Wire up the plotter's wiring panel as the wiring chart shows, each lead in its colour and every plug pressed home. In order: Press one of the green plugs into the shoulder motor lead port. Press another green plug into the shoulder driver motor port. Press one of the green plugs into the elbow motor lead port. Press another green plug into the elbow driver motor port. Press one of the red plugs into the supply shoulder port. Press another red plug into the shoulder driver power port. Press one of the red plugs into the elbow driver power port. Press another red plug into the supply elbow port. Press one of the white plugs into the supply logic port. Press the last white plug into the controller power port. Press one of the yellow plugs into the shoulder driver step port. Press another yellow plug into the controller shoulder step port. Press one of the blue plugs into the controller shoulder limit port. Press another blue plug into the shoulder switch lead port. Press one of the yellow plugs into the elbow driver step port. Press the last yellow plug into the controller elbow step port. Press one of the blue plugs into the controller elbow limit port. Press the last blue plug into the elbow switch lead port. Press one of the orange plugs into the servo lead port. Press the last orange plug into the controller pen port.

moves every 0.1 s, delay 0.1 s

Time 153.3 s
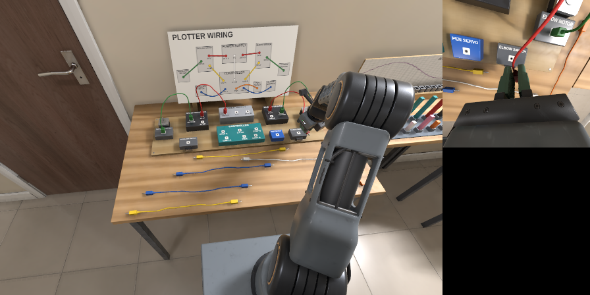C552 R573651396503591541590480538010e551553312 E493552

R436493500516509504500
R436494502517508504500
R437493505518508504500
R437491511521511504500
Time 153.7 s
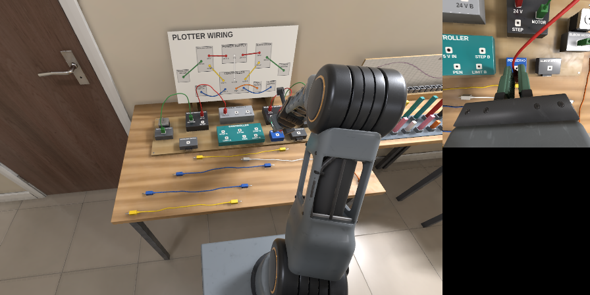C552 R549648397504580560595478523010e539548307 E493552

R439489516524513505500
R450490520526515506500
R462490524527516506500
R477493526526518506500
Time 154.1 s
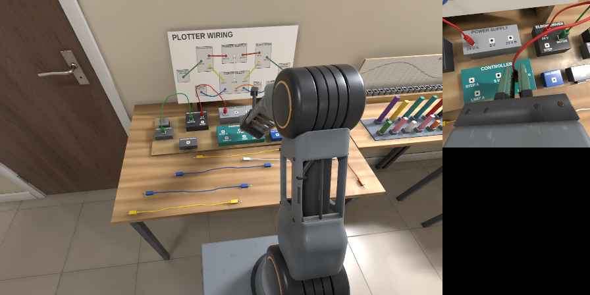C552 R524644405516552584598484492010e527552311 E493552

R490495528525519505500
R504498531523518504500
R513501533521517503500
R517506534513511502500
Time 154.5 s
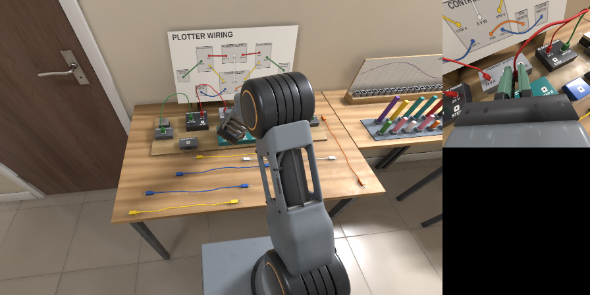C552 R524643418537523590593498462010e520564323 E493552

R515511531
R511513521
R505512510
R502507504
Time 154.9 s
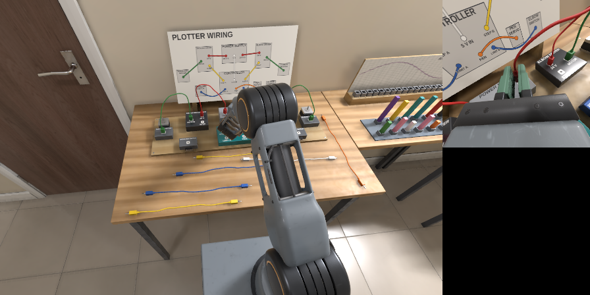C552 R528648427540520589591500459010e521573329 E493552

hold
hold
hold
R501500500
R501502500
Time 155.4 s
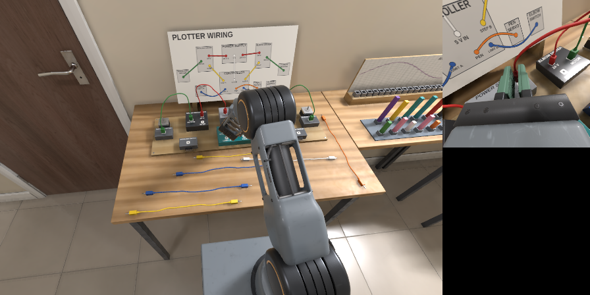C552 R529649427540520589591500459010e521573330 E493552

R501504499
R500505500
R500505500
R500505500
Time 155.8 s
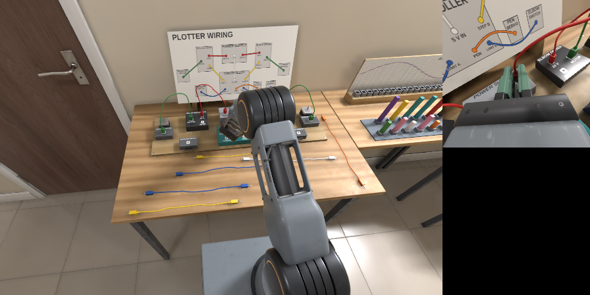C552 R529650427540520589591500459010e521574331 E493552

R500505500
R500507500
R500507500
R500508501
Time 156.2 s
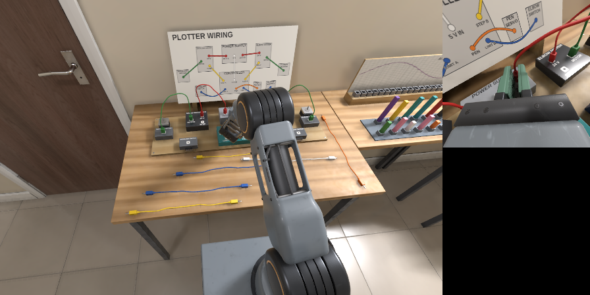C552 R529651427540519590591500459010e521576332 E493552

R500509501498500501500
R500511501497500501500
R500512501
R500513501497499501500
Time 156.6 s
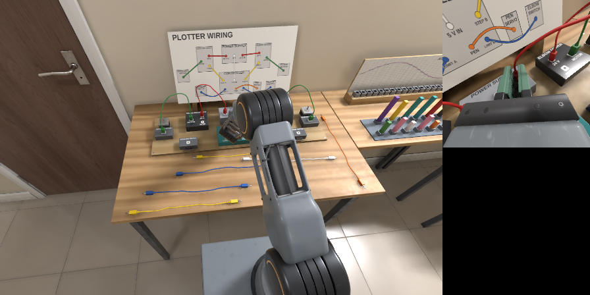C552 R529653428540520589591500459010e520576332 E493552

R500511501
hold
hold
R500506501498500501500
R500501500500501500513
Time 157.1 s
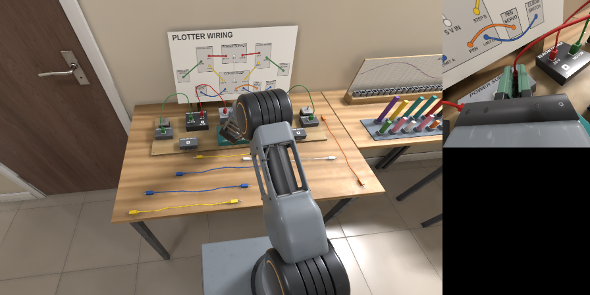C551 R529653428540520590591500459010e520576332 E493552

R500500500
hold
hold
hold
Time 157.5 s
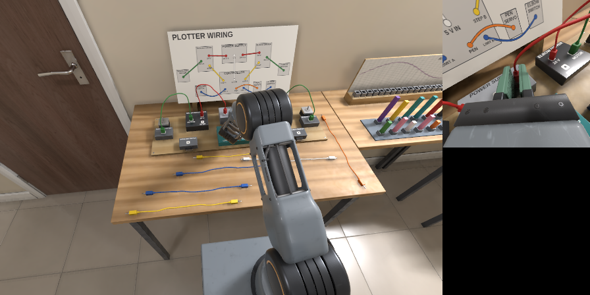C552 R529653427541519589591500458022e520576332 E493552

hold
R499499499
R497498494
R494496488499499499500
R491492481495494497500
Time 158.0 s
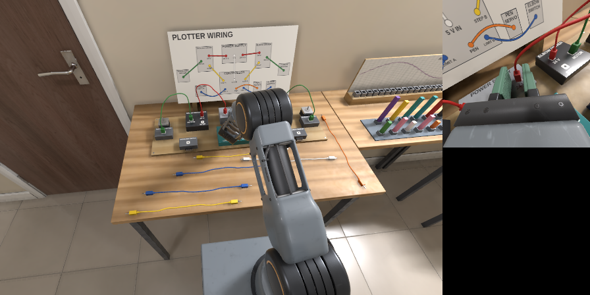C552 R528652425541520589591500459023e520574330 E493552

R489489477489489493500
R489486479483482487500
R489486483478476483500
R494486486477472480500
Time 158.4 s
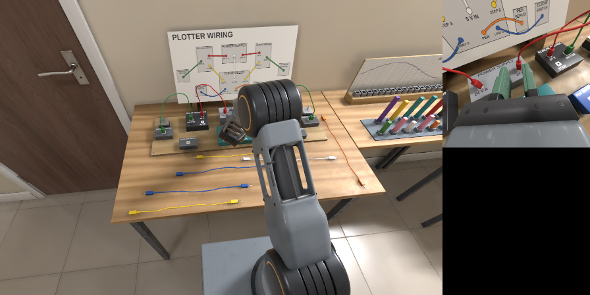C552 R523647417526532591596481479023e523561321 E493552

R500487486479471478500
R512492483479472476500
R524497478478473475500
R538501473478475476500
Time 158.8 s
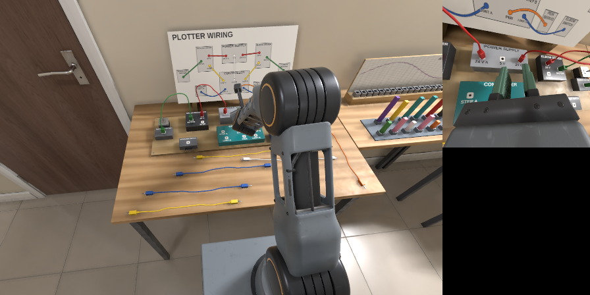C552 R525643410505556583583451528023e531551311 E493552

R550504470477477476500
R559506469477480478500
R565508469478483480500
R570509471479486483500
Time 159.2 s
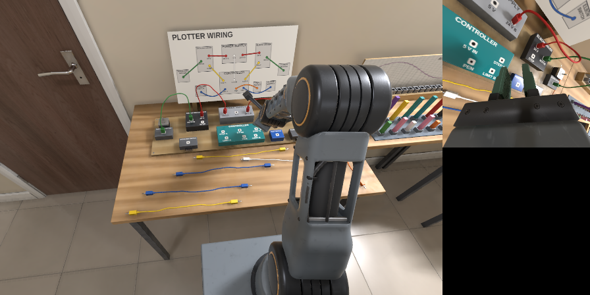C552 R547645397504579562548445568023e541547305 E493552

R572508473480489486500
R573509473479490487500
R572511473478489488500
R568515474476488489500
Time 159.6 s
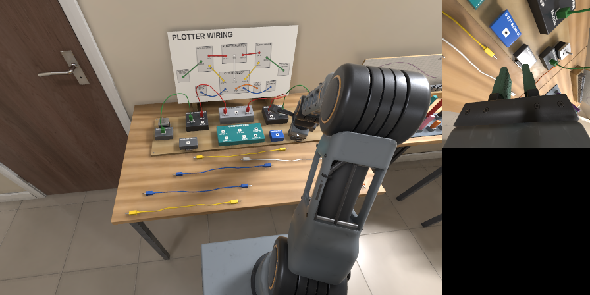C552 R577648385513592537524461589023e551548306 E493552

R564520473474486491500
R553524477477487493500
R539525483481489495500
R523522490489494497500
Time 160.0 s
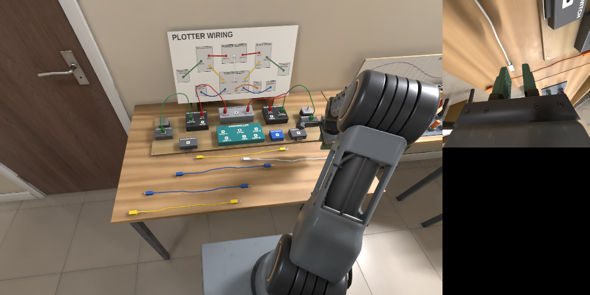C552 R601657374520598507502492600023e561557313 E493552

R510517496496498499500
R503509499
hold
hold
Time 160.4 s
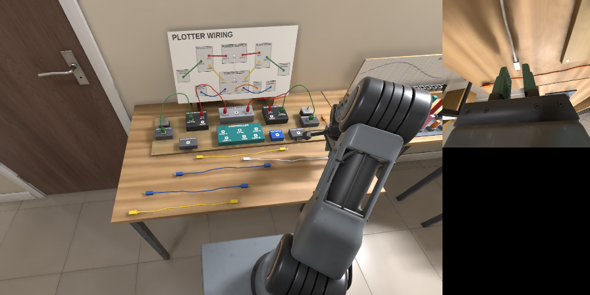C552 R606663372521598501499499600023e564560315 E493552

hold
R500506501500500500497
R500513501
R500517500
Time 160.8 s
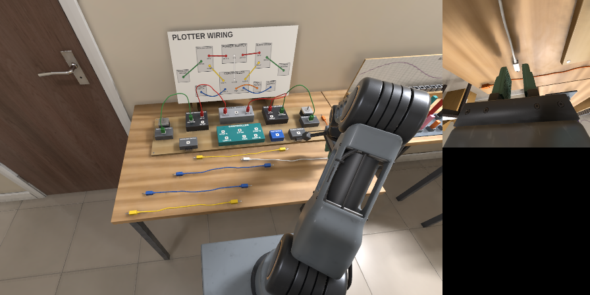C552 R606667373521598501499499600023e564561316 E493552

R500517500
R500513500
R500508500
R500503500
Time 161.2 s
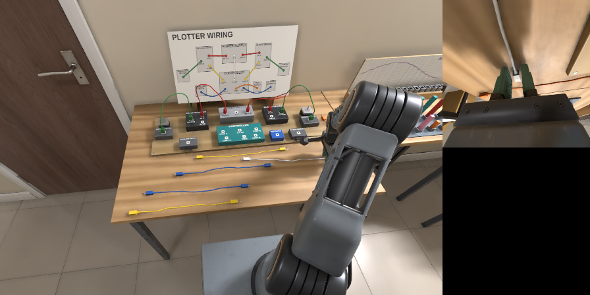C552 R606671373521598501499499600020e565564318 E493552

hold
hold
R499500500500500500479
hold
R500500500
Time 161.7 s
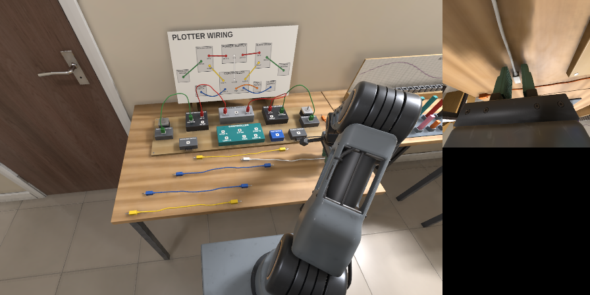C552 R606671373521598501499499600020e565564318 E493552

hold
hold
hold
hold
hold
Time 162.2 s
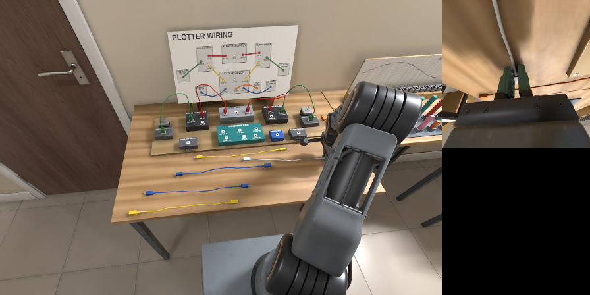C552 R606671373521598501499499600010e565564318 E493552

R499493501
R497485502500501501500
R488475508501503506500
R477468516502506513500
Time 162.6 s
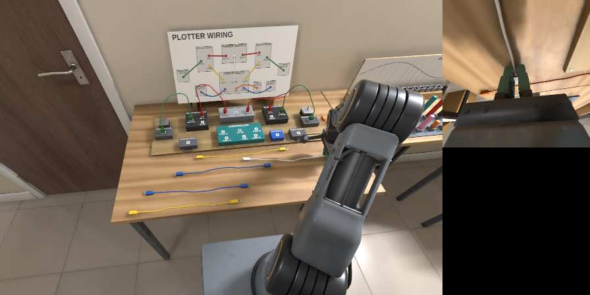C552 R602664375516599502502498600010e564561316 E493552

R464466526502509519500
R453469533503510524500
R446473535505511527500
R443477534506511528500
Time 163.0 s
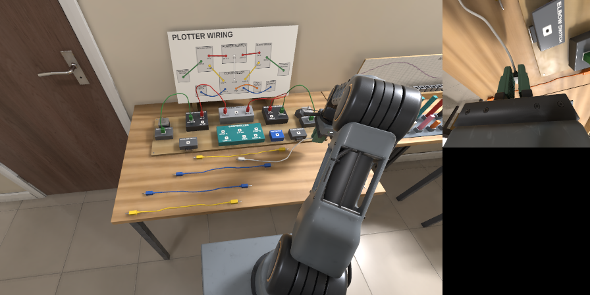C552 R585652387487599506516496599010e561560317 E493552

R442480529507511528500
R441483525509511529500
R442485519510512529500
R442487515511513528500
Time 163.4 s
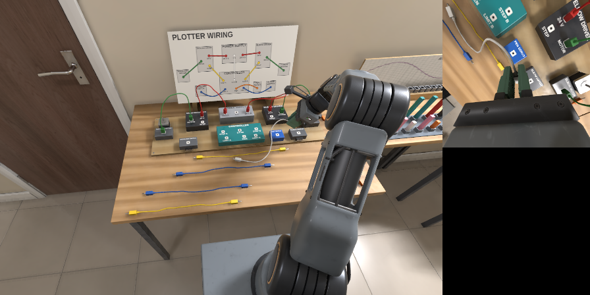C552 R557644398447581526536494593010e557560318 E493552

R443490515512513527500
R445492518512513526500
R449496524513515525500
R452499530513517524500
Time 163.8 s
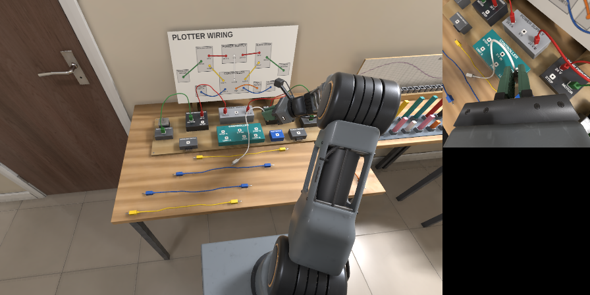C552 R534641407430551551556494583010e553560319 E493552

R456503537513518522500
R461508541513517519500
R468514537510514514500
R476517529507511510500
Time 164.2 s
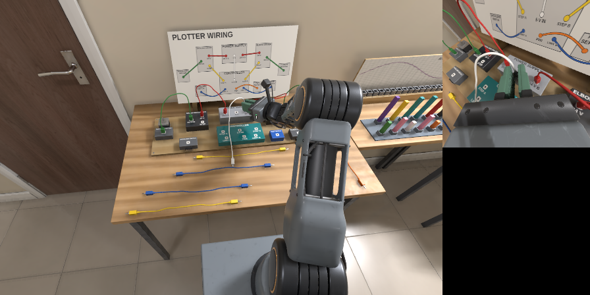C552 R520643422433526570572498570010e545569329 E493552

R487516517
R494514507
R499508502
hold
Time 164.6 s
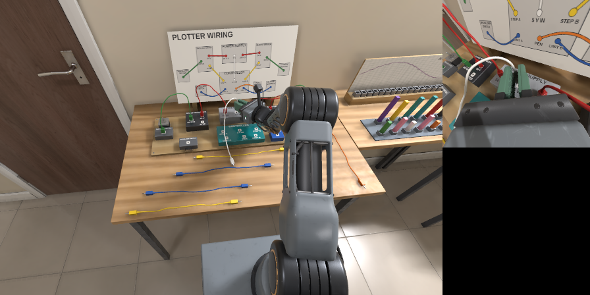C552 R516649427436520574575499566010e543576333 E493552

hold
hold
R500501500
R500503500
R500504500
